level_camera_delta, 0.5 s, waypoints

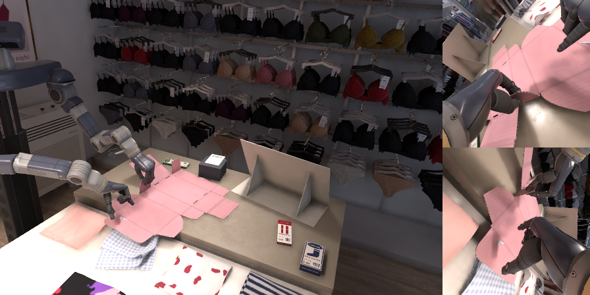R -340 764 1026, 41 88 -23, 44 3 90, 68, tips 15 -9 124, 15 103 124, 6 44 74, -10 39 65, -21 38 59. L -292 755 1227, 6 99 11, -91 1 42, 0, tips 14 -38 124, 23 -49 125, 6 -52 125, -10 -42 56, -22 -42 51. Base. Camera 820, 3 41 91, 100 -7 0

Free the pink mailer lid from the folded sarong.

R500525498500500500465t500526501i500476501m499499500r499500501l500501501 L500500500500500500500t505472487i496516492m499512493r500500500l501501501 B500500500
